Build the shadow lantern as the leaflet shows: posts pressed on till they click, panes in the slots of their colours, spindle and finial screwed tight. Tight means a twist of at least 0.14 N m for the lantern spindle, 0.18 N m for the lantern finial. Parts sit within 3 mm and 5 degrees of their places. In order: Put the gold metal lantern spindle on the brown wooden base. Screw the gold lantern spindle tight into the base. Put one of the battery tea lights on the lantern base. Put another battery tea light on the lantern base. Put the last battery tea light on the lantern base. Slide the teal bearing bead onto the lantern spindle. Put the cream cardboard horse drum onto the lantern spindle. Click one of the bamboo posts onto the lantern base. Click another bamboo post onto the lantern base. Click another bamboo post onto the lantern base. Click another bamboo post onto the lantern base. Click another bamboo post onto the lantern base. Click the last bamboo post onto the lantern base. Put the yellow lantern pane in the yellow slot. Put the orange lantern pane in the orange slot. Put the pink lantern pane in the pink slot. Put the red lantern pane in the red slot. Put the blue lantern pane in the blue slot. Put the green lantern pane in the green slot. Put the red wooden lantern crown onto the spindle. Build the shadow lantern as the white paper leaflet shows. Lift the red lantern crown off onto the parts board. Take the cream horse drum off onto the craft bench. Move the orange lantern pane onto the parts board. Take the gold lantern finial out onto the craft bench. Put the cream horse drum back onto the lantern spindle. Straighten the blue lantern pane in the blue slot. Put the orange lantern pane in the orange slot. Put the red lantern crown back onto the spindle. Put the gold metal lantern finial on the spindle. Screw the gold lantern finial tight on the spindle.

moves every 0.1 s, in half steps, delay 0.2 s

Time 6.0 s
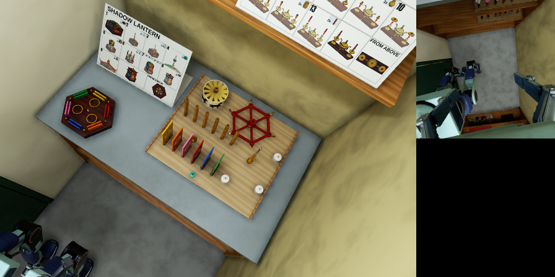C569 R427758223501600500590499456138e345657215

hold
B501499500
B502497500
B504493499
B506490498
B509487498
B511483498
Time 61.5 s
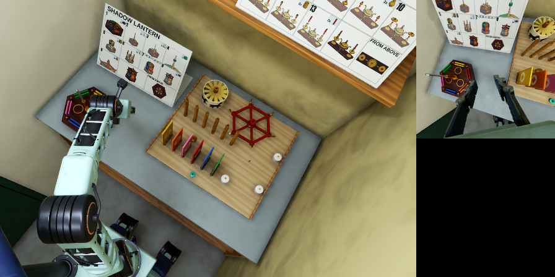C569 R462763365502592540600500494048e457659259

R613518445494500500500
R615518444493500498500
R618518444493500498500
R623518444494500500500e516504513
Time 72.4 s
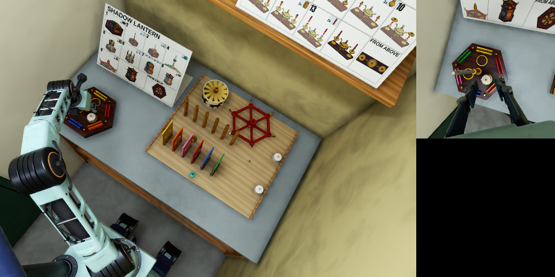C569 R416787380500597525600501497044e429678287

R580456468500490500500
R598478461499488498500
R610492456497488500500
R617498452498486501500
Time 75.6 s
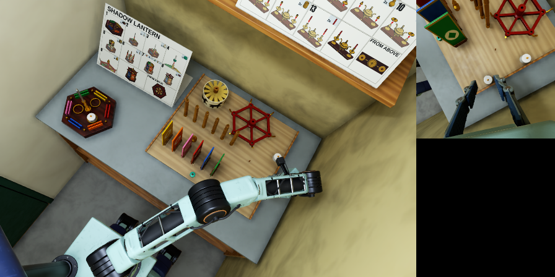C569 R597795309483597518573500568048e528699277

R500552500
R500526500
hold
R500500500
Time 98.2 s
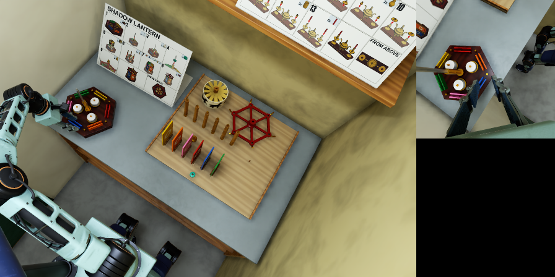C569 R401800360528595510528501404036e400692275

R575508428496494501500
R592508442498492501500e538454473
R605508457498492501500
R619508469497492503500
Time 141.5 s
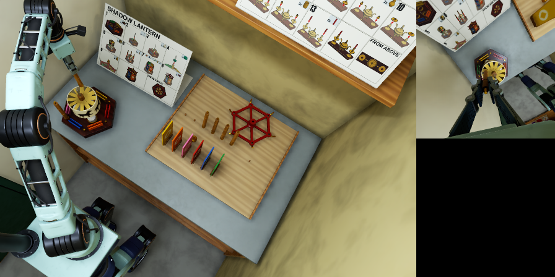C569 R402749402500600501564501423015e415679315

R444528506500494500500
R464540504501496502500
R484552503
R496558501
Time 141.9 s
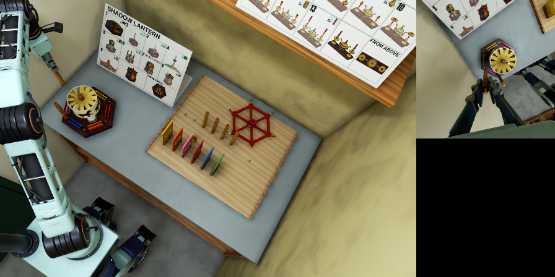C569 R389755404500600500568500427015e409683318

R497562500
R500562500
R500566500
R500562500
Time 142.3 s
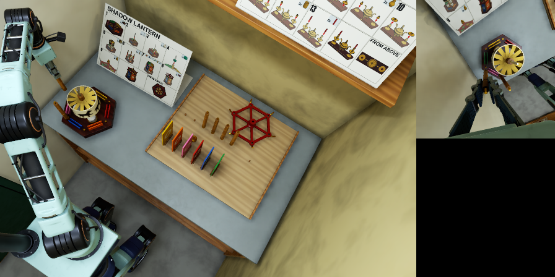C569 R388769404499600501568501427015e408685319

R502556499e488512508
R502546499e490510506
R500524500
hold
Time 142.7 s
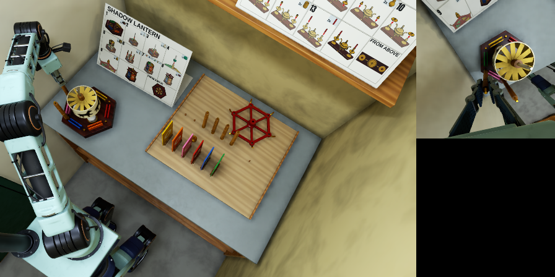C569 R388782404499600501568501427015e407687321

R500500500
R500500500
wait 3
R500502500
R501506502
R503508500498500501500
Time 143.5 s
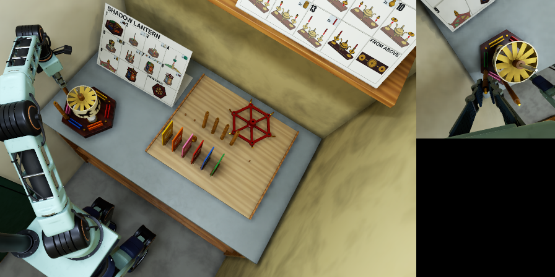C569 R388783404499600501568501427015e407687321

R503510500
R500510500
R499510498
R500508500
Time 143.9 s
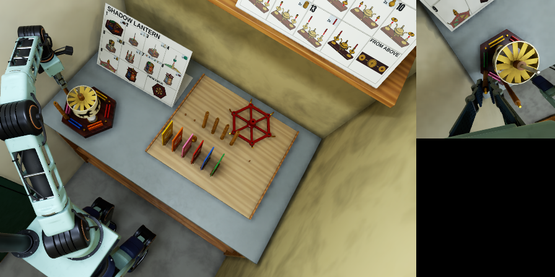C569 R389785404499600500568501427015e407688322

R500508500
R500510500
R500510500
R500508500
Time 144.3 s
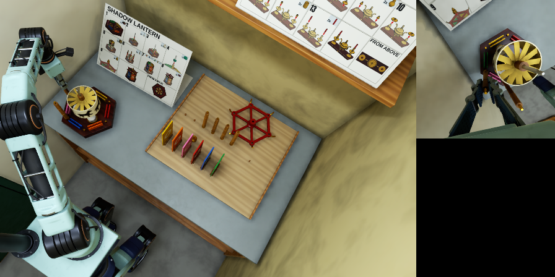C569 R388787404499600500568501427015e407689323

R500508500
R500508500
hold
hold
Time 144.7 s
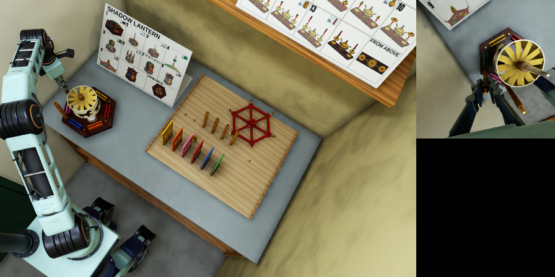C569 R388788404499600500568501427015e407689323

R500500500
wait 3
R500500500500500500514
hold
hold
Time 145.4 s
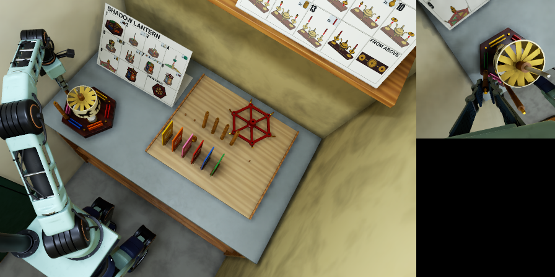C569 R389788404499600500568501427016e407689323

hold
hold
hold
R500468500
R502432499
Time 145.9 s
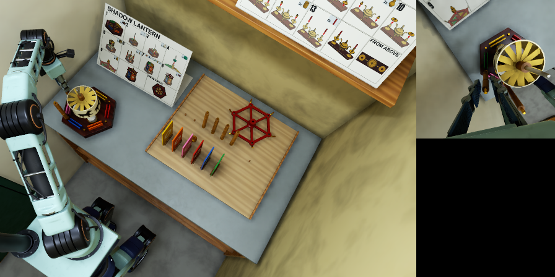C569 R389788404499600500568501427029e407689323

R506400498
R516396497
R540408495500504500500
R569438488499508498500
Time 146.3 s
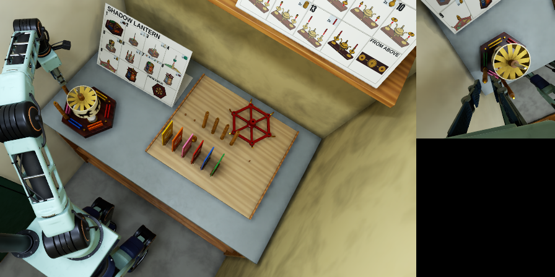C569 R390769404499600501568502427029e409684319

R598472485497510500500
R616498482498512501500
R625512480500512500500
R631514477499514498500
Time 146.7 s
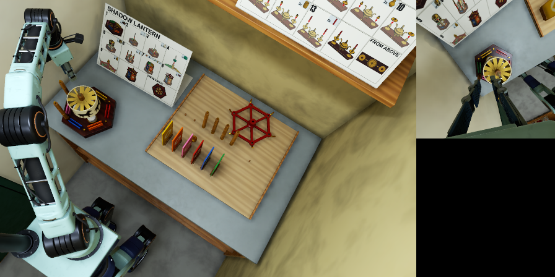C569 R410761401498600500562501422029e417678314

R634516478499514498500
R629518479500512500500
R634518478500514500500
R634516478499514498500
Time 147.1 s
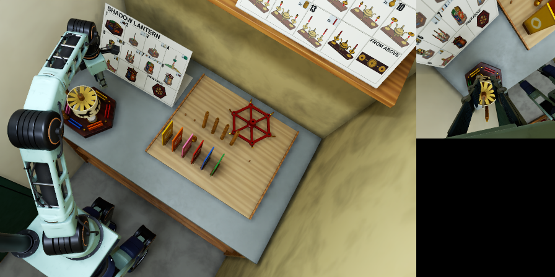C569 R439765396499600500554501416029e427675311

R636518478500514497500
R635518479500514497500
R635516476499514498500
R632518479500514500500
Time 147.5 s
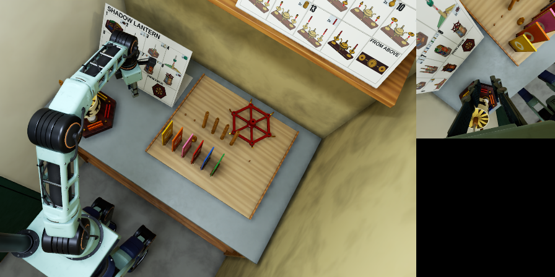C569 R470769391499600500545501411029e438676312

R632518479502514499500
R634518478500514497500
R629516479500512497500
R632518479502512499500
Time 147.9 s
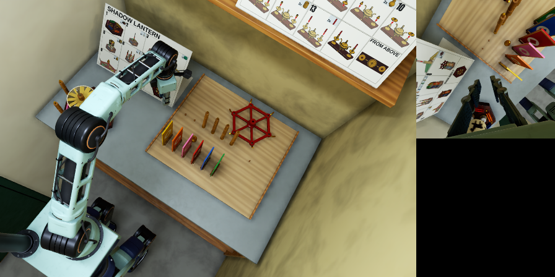C569 R499773386499600500535500406029e451682316

R628518480500512500500
R625516480499514498500
R598514485500510497500
R565510489502506499500
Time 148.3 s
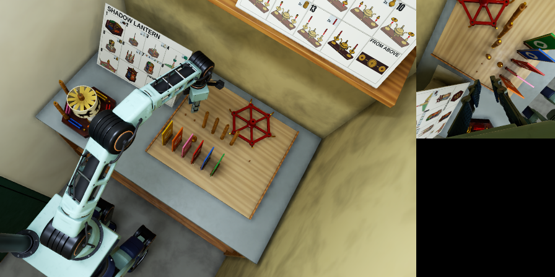C569 R528776382499600499526500403029e468695319

R533504495502504499500
hold
hold
hold
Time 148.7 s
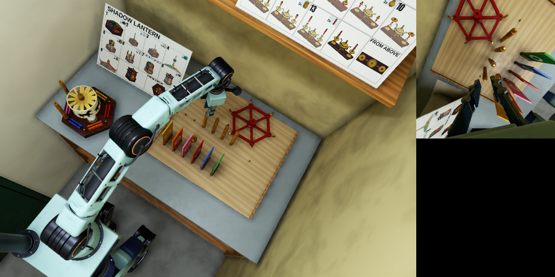C569 R537778380500600500523500403029e474700319

hold
R500500500
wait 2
R501518502
R501536502
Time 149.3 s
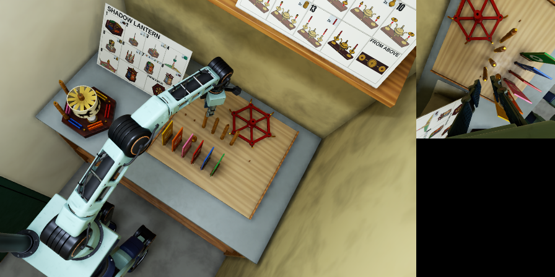C569 R537777380500600500523500403029e474700319

R500550500
R500554500
R500550500
R500540500
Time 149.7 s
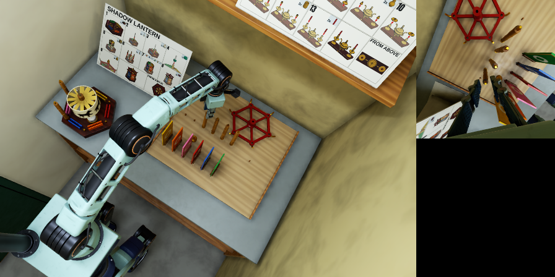C569 R537786381500600500523500403029e475702320

R500522500
R500508500
hold
R500500500500500500471
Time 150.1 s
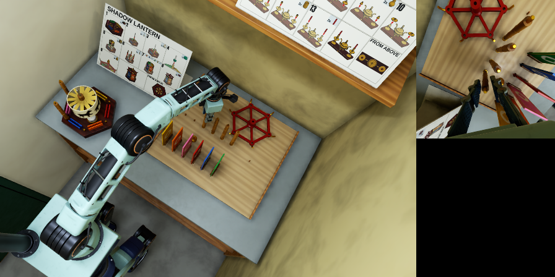C569 R537793381500600500523500403029e475704321

hold
hold
hold
hold
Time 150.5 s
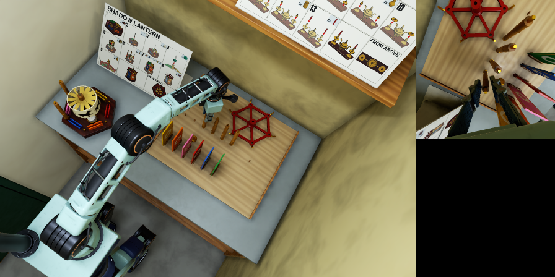C569 R537793381500600500523500403017e475704321

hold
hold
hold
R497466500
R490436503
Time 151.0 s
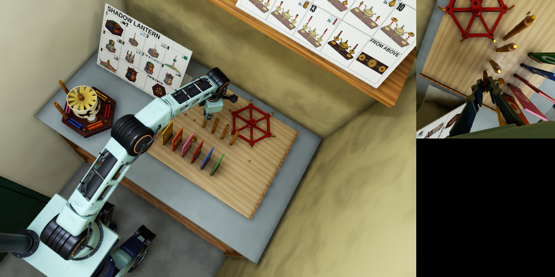C569 R537793381500600500523500403015e475704321

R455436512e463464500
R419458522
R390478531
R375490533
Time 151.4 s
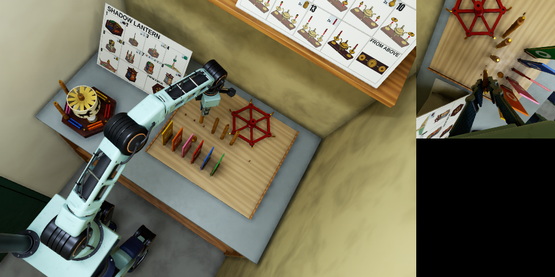C569 R527781383500600501523501403015e467696320

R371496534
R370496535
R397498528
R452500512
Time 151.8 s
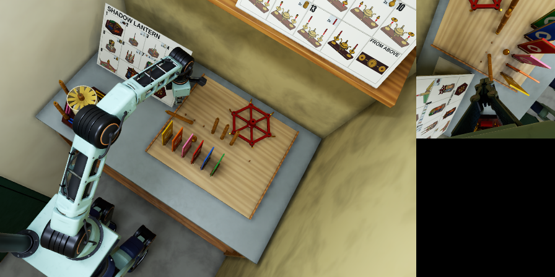C569 R499780391500600500523500403000e451687320

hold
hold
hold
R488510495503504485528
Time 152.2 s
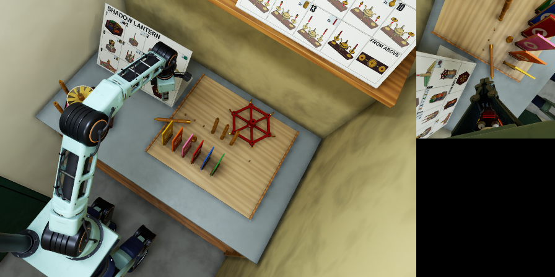C569 R493780392500600500523500403000e448686321

R478520490507510468500
R467526486507512459500
R469528482506512455500
R469530482504514452500
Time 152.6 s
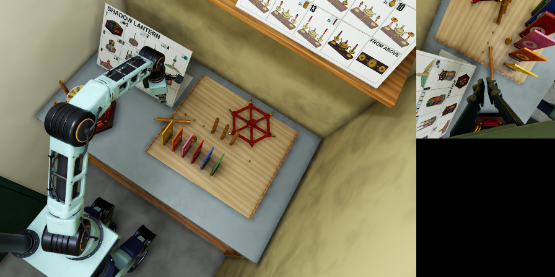C569 R488783391519598503517500401022e436680318

R466528485505514451500
R468530488503512455500
R473536487502510459500
R477542488501510465500
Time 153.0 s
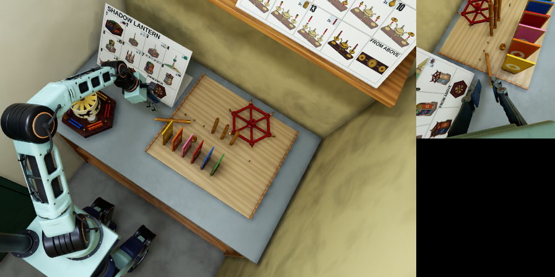C569 R481790387551586504507500400028e411683319

R481548493501508470500
R486558493500506479500
R490566495500504484500
R495560497
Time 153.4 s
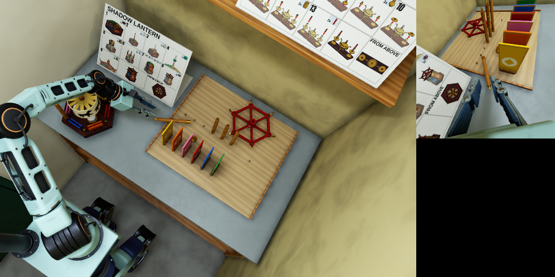C569 R477801385569573501501500400028e392699324

R496548498500500497500
R499524498
R500508500
hold
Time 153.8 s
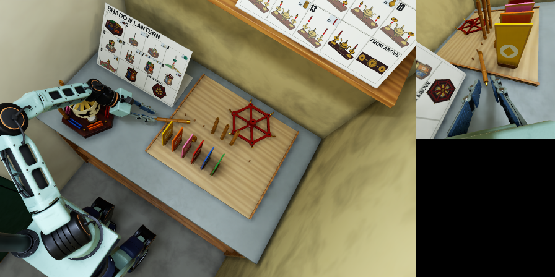C569 R476812385572570500500500400028e388708328

hold
hold
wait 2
R517516501
R532534504500500503500
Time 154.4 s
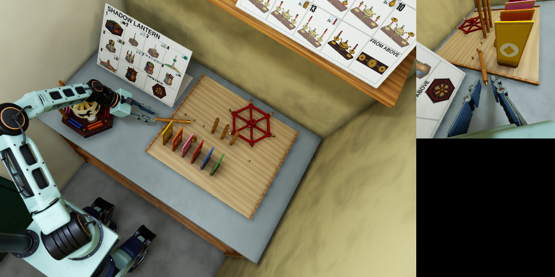C569 R476812385572570500500500400028e388708328

R538540504
R534534500
R520520499500500500500
hold
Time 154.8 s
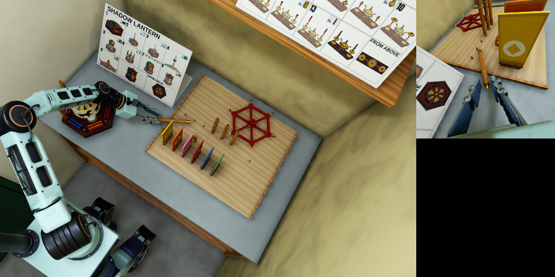C569 R483818385571571500500500400028e393713333

hold
R500500500500500500472
R500500500
hold
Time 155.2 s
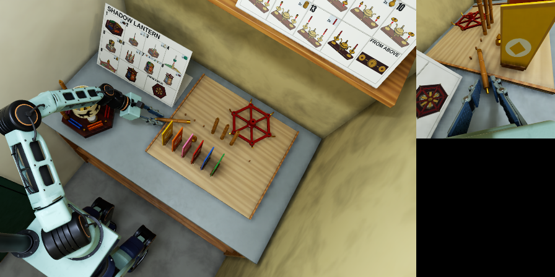C569 R484820385571571499500500400028e394714333

hold
hold
hold
hold
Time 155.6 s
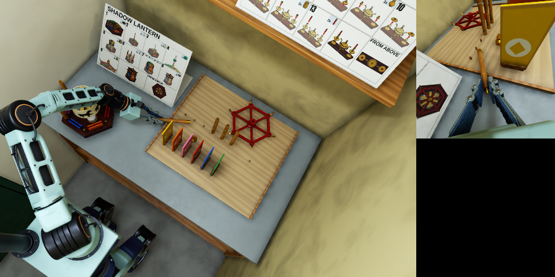C569 R484820385571571499500500400015e393714333

hold
R500466500
R498430501501500502500
R488406505501500507500
R480402507499502511500
R465412514498502520500
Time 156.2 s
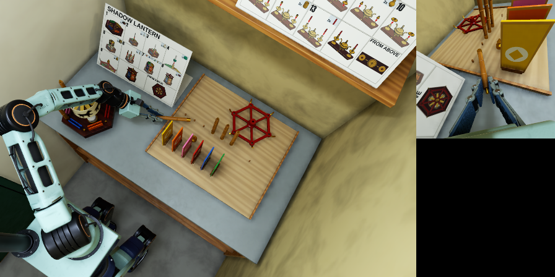C569 R484810385570572500500500400015e395703328

R452430520498502528500
R435446529500502540500
R419460535501502547500
R413472537502502551500
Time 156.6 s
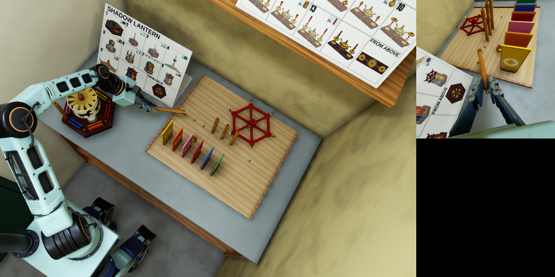C569 R475792389556583499499500400015e406687321

R409476538502502554500
R409476538502502554500
R409476541502500554500
R408476540503500556500
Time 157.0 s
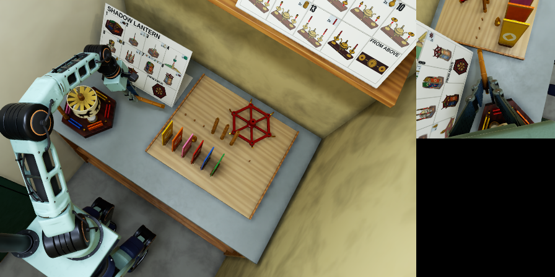C569 R456785397522598499498500400015e419683320

R409478538503502556500
R408476540503502556500
R408476540503502556500
R409476538502502554500
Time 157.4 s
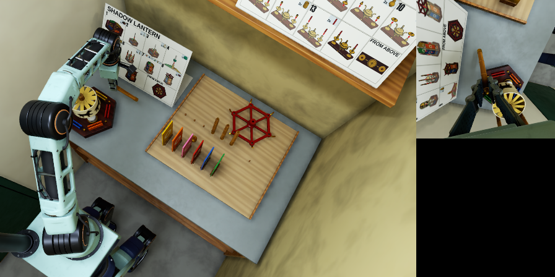C569 R436779405482598501497500400015e429686324

R412478539502502554500
R426494534502502546500
R443512525503502537500
R466530513501502523500
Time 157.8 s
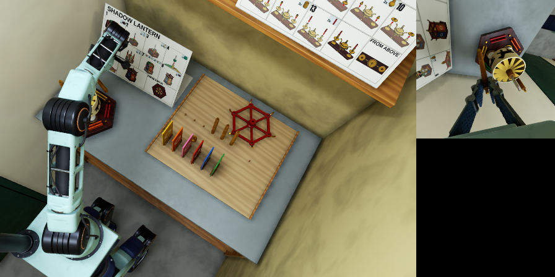C569 R417774413447584502496500400015e437694329

R488538505
R498526501
R500510500
hold
